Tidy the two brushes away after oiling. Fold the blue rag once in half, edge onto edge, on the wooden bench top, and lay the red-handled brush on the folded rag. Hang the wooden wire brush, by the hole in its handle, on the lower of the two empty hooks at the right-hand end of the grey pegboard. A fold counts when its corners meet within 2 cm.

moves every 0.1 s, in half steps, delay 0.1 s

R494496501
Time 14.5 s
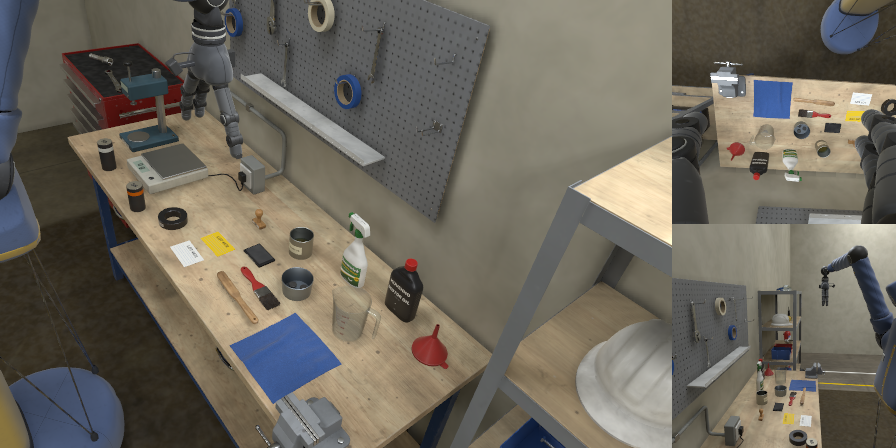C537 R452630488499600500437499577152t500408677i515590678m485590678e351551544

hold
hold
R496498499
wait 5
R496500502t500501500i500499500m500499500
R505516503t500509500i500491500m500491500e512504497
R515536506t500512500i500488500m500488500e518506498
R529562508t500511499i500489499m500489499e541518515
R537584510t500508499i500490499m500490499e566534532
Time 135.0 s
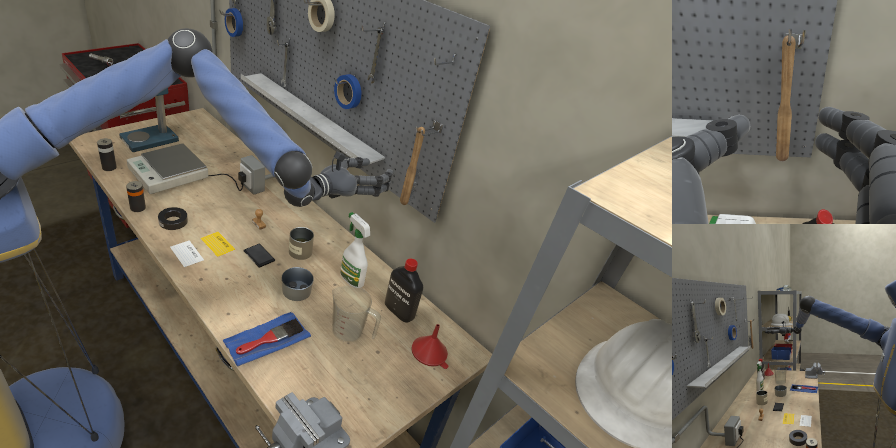C537 R548693564578507563563501422070t500453676i515545678m485546678e416626580

hold
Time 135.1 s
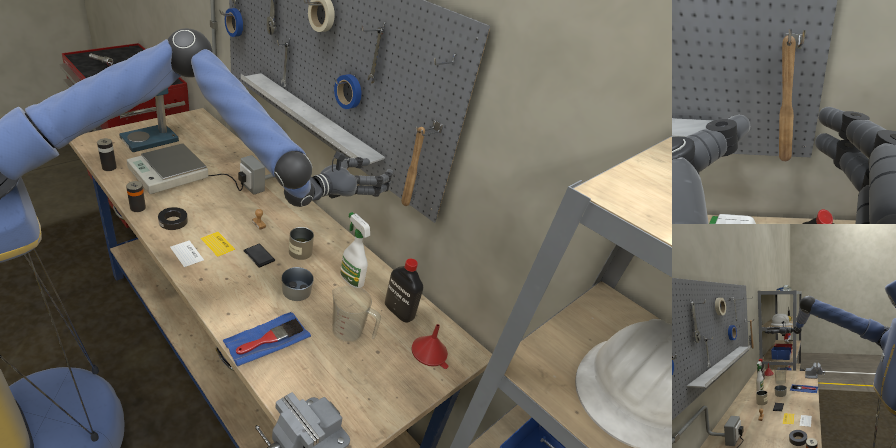C537 R548693564578507563563501422070t500453676i515545678m485546678e416626580

hold
hold
hold
hold
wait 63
done
